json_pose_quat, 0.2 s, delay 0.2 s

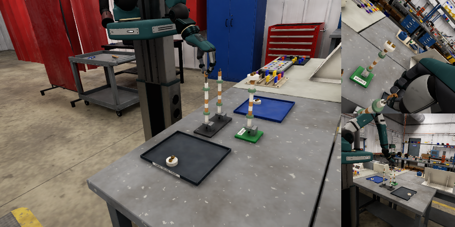R 139 485 266, 0 3 -100, 20 98 3, 8, tips 15 36 124, 21 58 125, 4 59 125. Base. Camera 863 906 473, -69 -59 -42, -62 78 -8
{"arm": {"position": [0.139, 0.485, 0.266], "rotation": [0.000, 0.098, 0.995, 0.013], "gripper": 0.008, "thumb": [0.015, 0.036, 0.124], "index": [0.021, 0.058, 0.125], "middle": [0.004, 0.059, 0.125]}, "base": [0.000, 0.000, 0.000]}

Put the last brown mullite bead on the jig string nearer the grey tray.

{"arm": {"position": [0.139, 0.484, 0.257], "gripper": 0.000, "thumb": [0.016, 0.040, 0.123], "index": [0.021, 0.055, 0.124]}}
